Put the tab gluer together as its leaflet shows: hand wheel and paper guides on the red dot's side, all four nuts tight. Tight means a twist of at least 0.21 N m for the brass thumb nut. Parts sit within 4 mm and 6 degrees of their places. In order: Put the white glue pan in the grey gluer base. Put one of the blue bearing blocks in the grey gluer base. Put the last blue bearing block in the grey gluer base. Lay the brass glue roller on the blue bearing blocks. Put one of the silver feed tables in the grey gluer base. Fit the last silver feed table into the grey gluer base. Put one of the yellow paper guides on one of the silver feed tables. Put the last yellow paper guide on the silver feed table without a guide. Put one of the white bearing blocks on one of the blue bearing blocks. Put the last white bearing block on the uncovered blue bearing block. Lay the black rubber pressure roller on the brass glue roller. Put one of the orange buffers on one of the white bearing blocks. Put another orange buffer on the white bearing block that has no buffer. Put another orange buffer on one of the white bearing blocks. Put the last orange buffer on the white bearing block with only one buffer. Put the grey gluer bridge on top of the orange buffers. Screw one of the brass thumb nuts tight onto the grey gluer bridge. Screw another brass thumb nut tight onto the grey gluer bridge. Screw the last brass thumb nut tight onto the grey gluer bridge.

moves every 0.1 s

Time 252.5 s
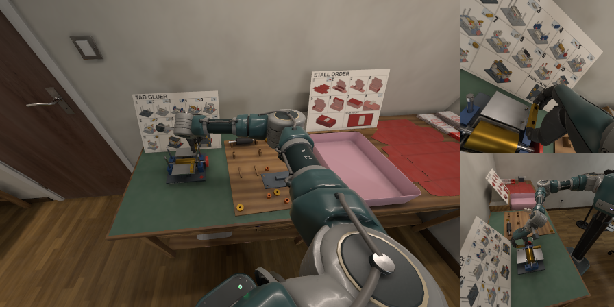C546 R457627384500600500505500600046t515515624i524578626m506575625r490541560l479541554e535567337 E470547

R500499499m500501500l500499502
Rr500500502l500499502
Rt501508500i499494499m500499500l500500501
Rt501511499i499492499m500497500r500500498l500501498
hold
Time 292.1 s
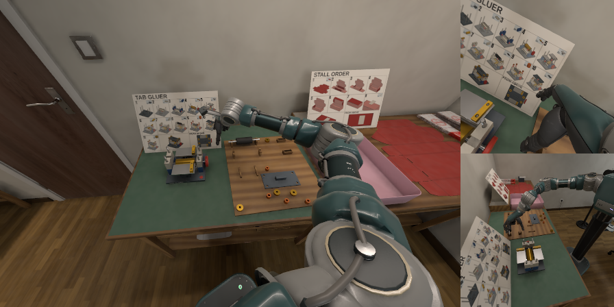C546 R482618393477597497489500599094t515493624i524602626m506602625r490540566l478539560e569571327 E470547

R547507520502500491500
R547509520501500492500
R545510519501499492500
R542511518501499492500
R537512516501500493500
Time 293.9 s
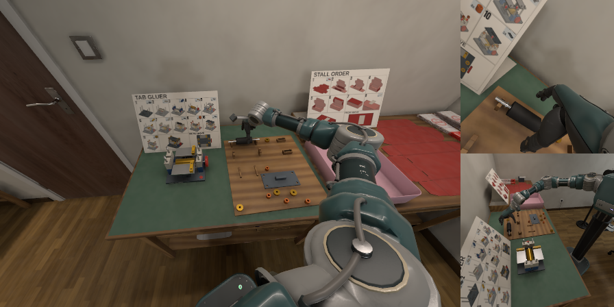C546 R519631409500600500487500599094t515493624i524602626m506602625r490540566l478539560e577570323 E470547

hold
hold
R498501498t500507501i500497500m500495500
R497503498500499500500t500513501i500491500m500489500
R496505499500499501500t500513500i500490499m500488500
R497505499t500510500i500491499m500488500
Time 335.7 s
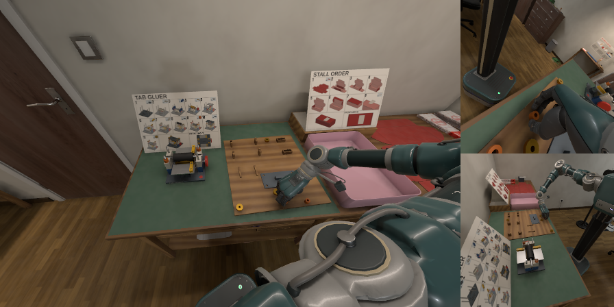C546 R554647323500600500411500454017t515531624i523564626m507562625r490540566l479539560e608546287 E470547

Rt500503500
Rt500505499i500497499m500497499
Rt502519494i499492497m499491496r500500497l500500498
Rt503528488i498487494m499487493l501500497
Rt503522491i498489496m499489495r500500497
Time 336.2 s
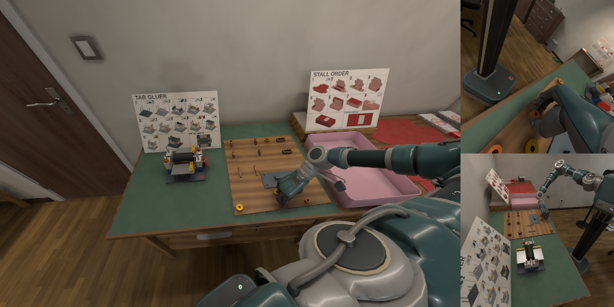C546 R554647323500600500411500454009t515536623i524560625m506559624r490540564l479539558e608546287 E470547

Rt502519493i498488496r500500497l501501497
R500495499t502516494i498489496m500490496r500500497
R500487499t501514495i498490497m500491497r500500497l500500498
R497477500t501512496i498493498m500493498r500500497l500500498
R491468502t501511497i498494498m500494498l500500498
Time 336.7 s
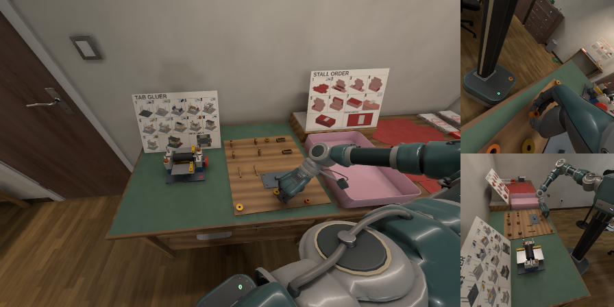C546 R555643323500600500411500454009t515535623i524559625m506559625r490540560l479540555e608544285 E470547

R480466507500502500500t501509497i498495498m500495498r500501498l500501498
R467468512500504500500t500507498m500496498r500501498l500501498
R457472516500504500500t500506498i499496499m500497498
R452477519500504500500r500501499l500501499
R450481520500505500500m500497499
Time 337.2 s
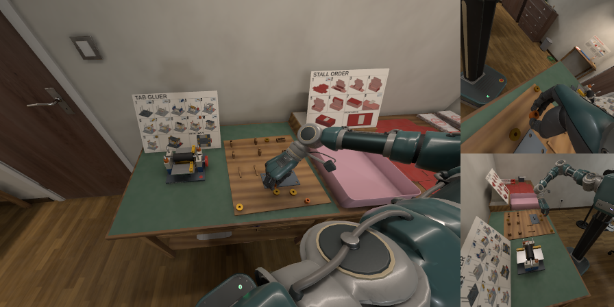C546 R540627329500600500409500458010t515534624i523560625m506559625r490541557l478541552e607547289 E470547

R449483520500505501500t501508498i499495499r499501499
R449484519500505501500t501509497i499494498m500496498r499501499
R449485519500505500500r500502499
R448486520500504500500i499495498
R448487520501504500500m500496499r500501500e470519535
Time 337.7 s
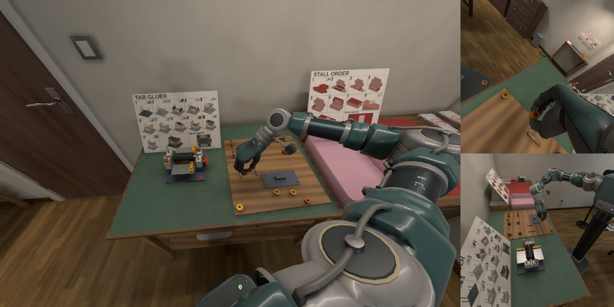C546 R510618342500600499406500467010t515534624i523559625m506559624r490543556l478542551e596559307 E470547

R448488519501505500500t501510497i499494498e468514533
R448489519501505501500t501511497m500495498
R449491520500504501500
R449491520500504500500
R448491520501505500500
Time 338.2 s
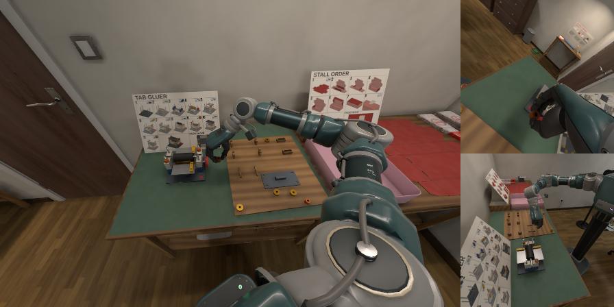C546 R483614353500600499403500474010t515534624i524559625m506559625r490543556l478542551e576567324 E470547

R448492520501505500500t500509497m500496498
R449493520501505501500i499495498e454502521
R449494520501504501500e451500519
R449494521501504500500e449498516
R448496521501505500500t501510497
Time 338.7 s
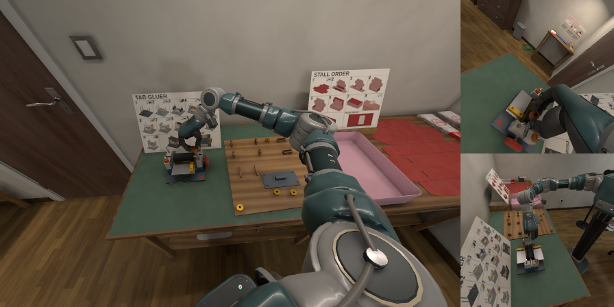C546 R456610365500600499402500482010t515534624i524559625m506559625r490543556l478542551e550568335 E470547

R449497520501505500500t501511497i499494498m500495498
R450499519501504500500
R454501518501504501500
R459504515501504501500
R470508511501503500500
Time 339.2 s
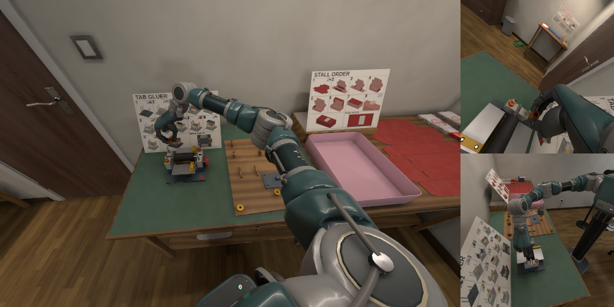C546 R433610375500600499401500490010t515534624i524559625m506559625r490543556l478542551e523567337 E470547

R482512507t501509497
R492512503501501500500
R498507501i498495498m500496498
R500501499
Rm500495498
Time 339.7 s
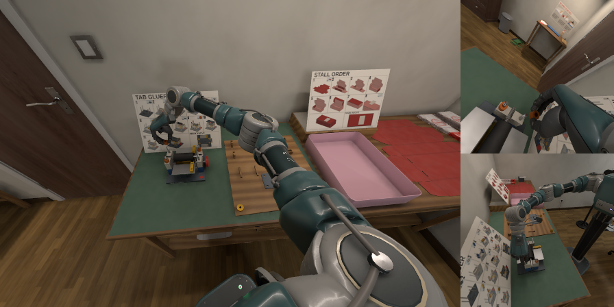C546 R426614378500600500400500492010t515534624i523559625m506559625r490543556l478542551e516568336 E470547

Rt502511496i499494498
Rt502513496i499493498m500494498
hold
Rt501513496i499492498
hold
